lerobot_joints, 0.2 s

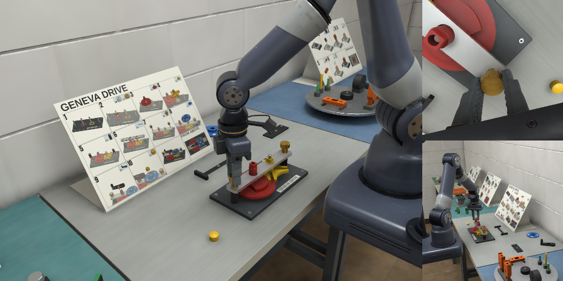R joints -43 32 101 0 48 164, 347 270 939, 0 0 -100, -86 52 0, 26. Torso joints 532. Base. Camera -114 807 1406, 63 -63 -46, -72 -69 -4
{"j1.pos": -43.2, "j2.pos": 31.8, "j3.pos": 100.7, "j4.pos": 0.0, "j5.pos": 47.7, "j6.pos": 164.2, "grip.pos": 23, "t1.pos": 531.8, "forward.pos": 0.0, "left.pos": 0.0, "turn_left.pos": 0.0}

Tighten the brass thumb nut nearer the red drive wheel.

{"j1.pos": -43.6, "j2.pos": 31.7, "j3.pos": 100.6, "j4.pos": -0.7, "j5.pos": 47.9, "j6.pos": 165.0, "grip.pos": 37, "t1.pos": 531.9, "forward.pos": 0.0, "left.pos": 0.0, "turn_left.pos": 0.0}
